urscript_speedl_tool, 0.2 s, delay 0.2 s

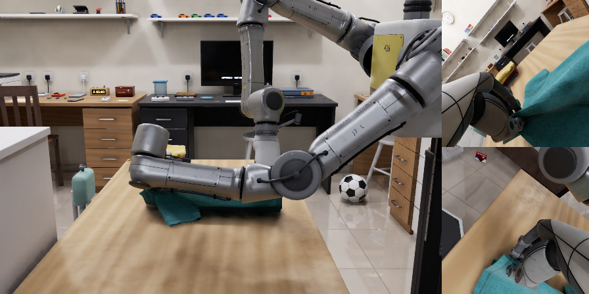R 134 385 1105, 2 95 32, -7 33 -94, 0, tips 18 44 133, 25 60 135, 6 61 135, -11 57 132. L -166 383 1127, -15 94 31, -6 31 -95, 1, tips 18 -45 132, 25 -62 135, 7 -63 135, -11 -59 132. Base. Camera 1222, 0 24 97, 100 0 0

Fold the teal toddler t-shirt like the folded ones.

speedl(in_tool([-0.003, -0.021, -0.011, 0.16, -0.01, 0.01]), a=5) # right
rq_move(255) # right
set_thumb([0.000, 0.000, 0.000]) # right
set_index([-0.002, -0.008, 0.001]) # right
set_middle([0.000, 0.000, 0.000]) # right
set_ring([0.000, 0.000, 0.000]) # right
speedl(in_tool([0.001, -0.021, -0.011, 0.16, -0.08, -0.05]), a=5) # left
rq_move(255) # left
set_thumb([0.000, -0.006, -0.003]) # left
set_index([0.000, 0.005, 0.001]) # left
set_middle([0.000, 0.000, 0.000]) # left
set_ring([0.000, 0.000, 0.000]) # left
set_base([0.000, 0.000, 0.00])
